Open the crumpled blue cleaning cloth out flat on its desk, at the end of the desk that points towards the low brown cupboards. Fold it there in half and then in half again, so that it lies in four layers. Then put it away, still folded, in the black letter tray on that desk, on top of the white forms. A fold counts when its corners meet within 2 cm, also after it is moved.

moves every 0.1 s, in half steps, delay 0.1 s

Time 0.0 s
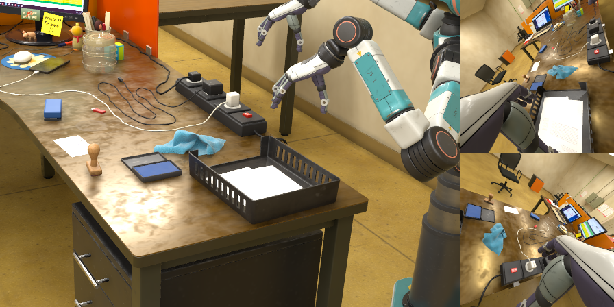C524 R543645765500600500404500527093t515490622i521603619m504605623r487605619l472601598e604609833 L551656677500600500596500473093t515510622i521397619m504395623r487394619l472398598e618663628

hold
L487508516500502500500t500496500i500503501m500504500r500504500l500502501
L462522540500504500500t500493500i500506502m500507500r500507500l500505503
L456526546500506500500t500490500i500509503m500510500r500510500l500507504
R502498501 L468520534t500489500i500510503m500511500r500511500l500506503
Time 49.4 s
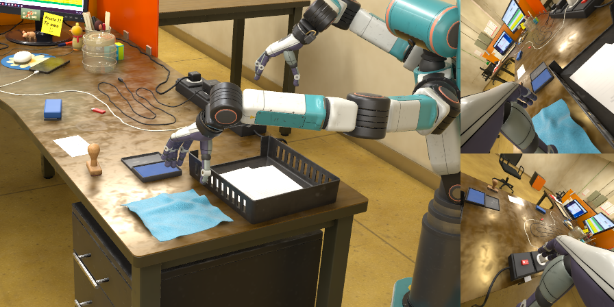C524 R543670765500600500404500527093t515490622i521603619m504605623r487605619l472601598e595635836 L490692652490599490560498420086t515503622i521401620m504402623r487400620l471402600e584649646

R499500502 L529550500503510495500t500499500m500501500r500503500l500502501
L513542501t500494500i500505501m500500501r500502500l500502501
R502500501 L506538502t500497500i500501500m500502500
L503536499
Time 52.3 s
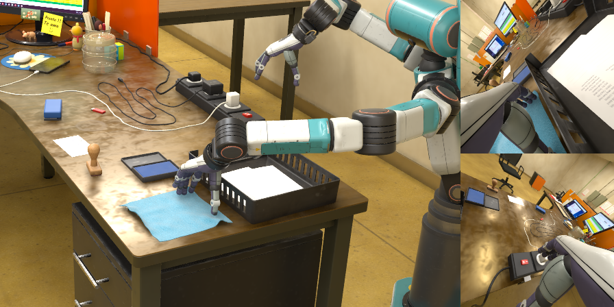C524 R543670765500600500404500527093t515490622i521603619m504605623r487605619l472601598e595635836 L495709653492599494555499416093t514513622i521398619m504395623r487397619l472399599e589656640

Lt501480503i500506502m500506501
L502508501498500499500i500506502
Lt501487501r500502500l500501501
Lt502493500m501505500r500502500l500502501
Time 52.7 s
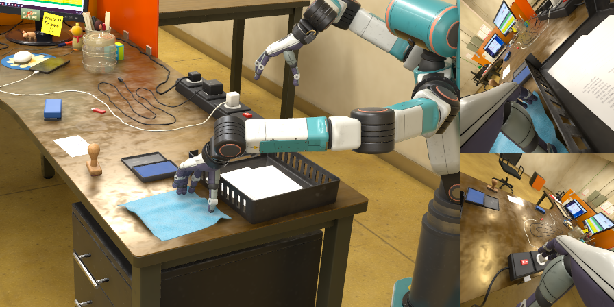C524 R543670765500600500404500527093t515490622i521603619m504605623r487605619l472601598e595635836 L495709654492599493555498416086t513501624i521403621m503397623r487401619l472403601e589656641

L501510498t502498500r500503500l500502501
L500510500t502500500r500503500l500503501
L498494499t502500500i500499500m500504500r500503500l500503501
L497470498t502500500
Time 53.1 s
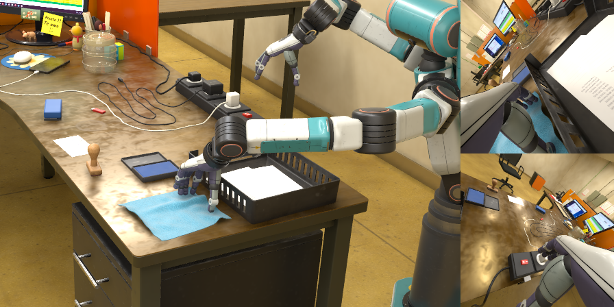C524 R543670765500600500404500527093t515490622i521603619m504605623r487605619l472601598e595636836 L495709654492599493555498416083t513500623i521404621m504399623r488404620l472405602e589656641

L490448501t501501499m500502500r500502500
L472444510497500505500t500508499i500495499m500495500r500493500l500495498
L460458514495502508500t500508499i500494498m500494500r500490500
L474480507496500507500l500495497
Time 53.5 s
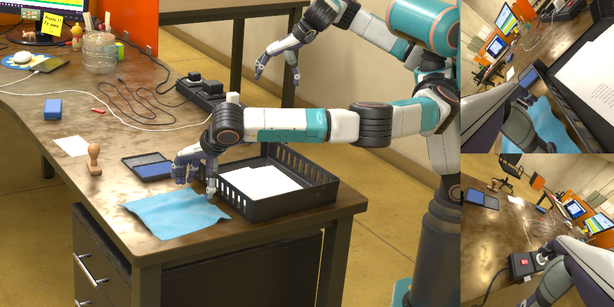C524 R543670765500600500404500527093t515490622i521603619m504605623r487605619l472601598e595635836 L490699655491599491555498416088t515504622i521401621m504400623r487402620l472404601e584652646

R501500498 Ll500496498
hold
hold
L500492500
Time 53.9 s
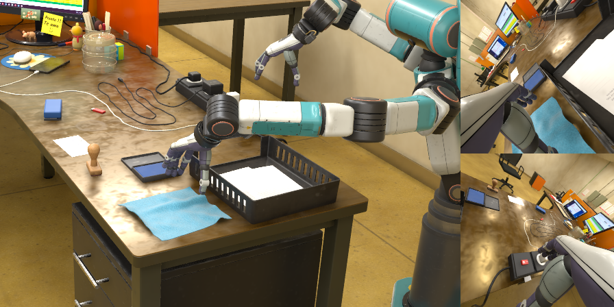C524 R543670765500600500404500527093t515490622i521603619m504605623r487605619l472601598e595635836 L488698655489599490555498416093t515508622i521398619m504397623r487396619l472400599e584652646

L500486500499500502500
hold
hold
hold
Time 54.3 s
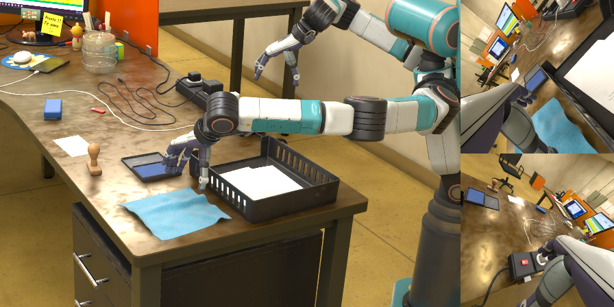C524 R543670765500600500404500527093t515490622i521603619m504605623r487605619l472601598e595635836 L487697655488599490555498416093t515508622i521398619m504397623r487396619l472399599e584651646

L502500501
L501500498
R501498498 L497496498
L474486507495502504500
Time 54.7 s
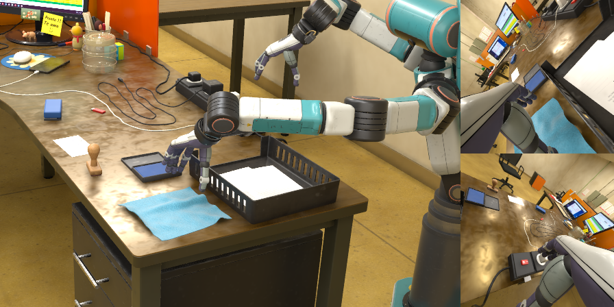C524 R543670765500600500404500527093t515490622i521603619m504605623r487605619l472601598e595635836 L488697655488599490555498416093t515508622i521398619m504397623r487396619l472399599e583651646

L450478515491502511500
L436474521490502512500
L440474519490502512500
L462484514495502508500
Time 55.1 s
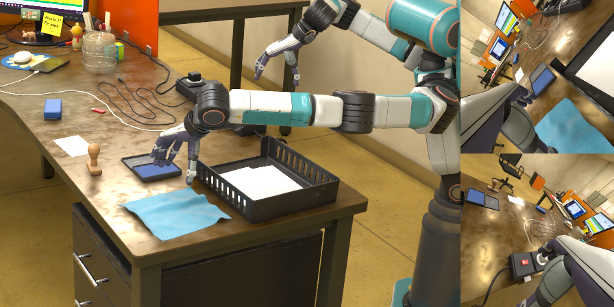C524 R543670765500600500404500527093t515490622i521603619m504605623r487605619l472601598e595635836 L478693657482597485554497416093t515508622i521398619m504397623r487396619l472399599e576650654

L488494504
L500498500
L504496498
L500498500t500498500i500501501m500501500r500502500l500501501
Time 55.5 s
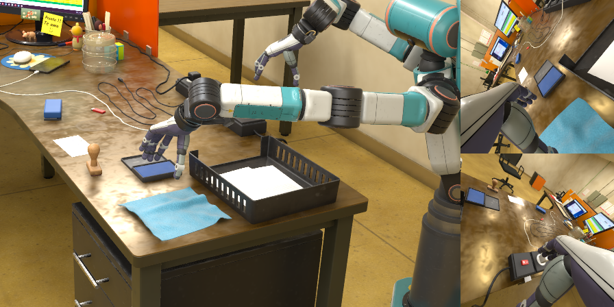C524 R543670765500600500404500527093t515490622i521603619m504605623r487605619l472601598e595635836 L473691659479596483554497416093t515508622i521398619m504397623r487396619l472399599e572650660

L496506502500498500500t500495500i500505501m500505500r500505500l500503502
L492510505502498501500t500492500i500508502m500508500r500508500l500506503
L493512503501498503500t500490500i500509502m500511500r500510500l500508504
L494514501501498503500t500489500m500511500r500511500l500509504
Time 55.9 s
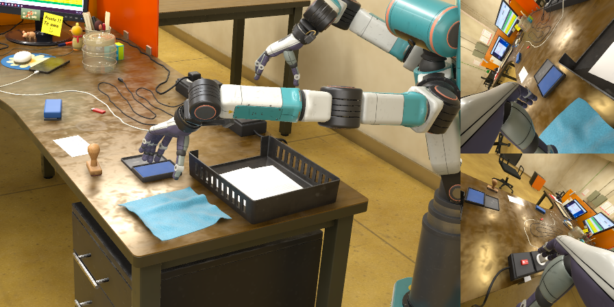C524 R543670765500600500404500527093t515490622i521603619m504605623r487605619l472601598e595635836 L472692659478596483554498416084t515502622i521404621m504402623r488402620l472403601e572651660

L495516497502496501500t500488500i500506502m500511500r500511500l500508503
L494514498502496501500t500490500i500508501m500511500r500511500l501508503
L496514500502498501500t500493500i500510501m500511500r500511500l501508502
R503498499 L498512499501498503500t500494500i500511500m500512500r500511500l500508502
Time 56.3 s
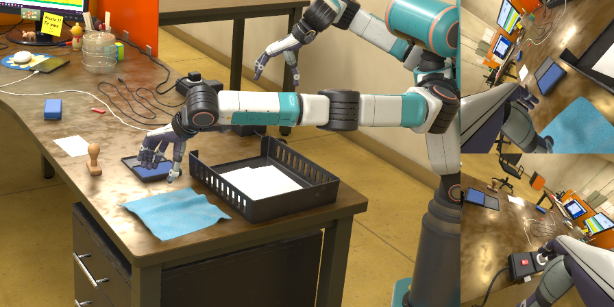C524 R543670765500600500404500527093t515490622i521603619m504605623r487605619l472601598e596635836 L471696660478596484556499417060t515489622i521412623m504416623r488416620l472414605e571653661

L497516498t500495500i500511500m500511500r500511500l500509502
L499516497t500495500i500511500m500505500r500505500l500507501
L499514497t500494500i500505500m500504500r500505500l500507501
L501514498t500493500i500504500l500503500
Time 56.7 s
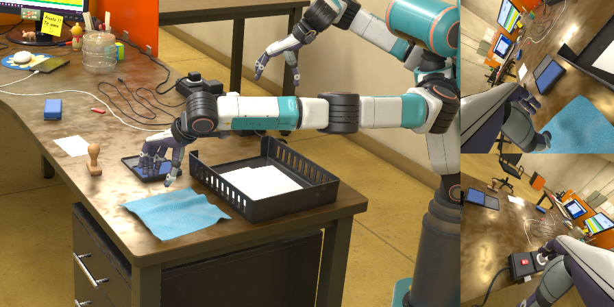C524 R543670765500600500404500527093t515490622i521603619m504605623r487605619l472601598e596635836 L470699659477596484557500418041t515483622i521426623m504427623r488427620l472424607e571654660

L500516500t500500499m500503499l500502500
L502516501t501485495i500512498m500506498
L501514503t500499500i500502500m501500500
L500514500t500495500i500501500m500501500
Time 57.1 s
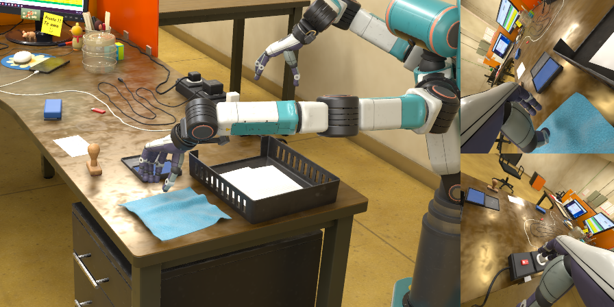C524 R543670765500600500404500527093t515490622i521603619m504605623r487605619l472601598e595635836 L470703659477596484557500418026t515474620i521433622m504432622r488429620l472427607e571656659

L500516500t501487497i499505499m500503499
L502516501t500501500i500498500m500499500
L502514501t500504502l500501500
L501512498t499509503m500496501
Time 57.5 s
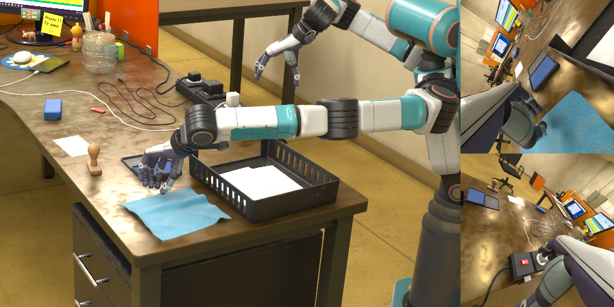C524 R543670765500600500404500527093t515490622i521603619m504605623r487605619l472601598e595635836 L470706659477596484557500418017t516466619i521435622m504433622r488429620l472427607e571657659

L500508500
hold
hold
hold
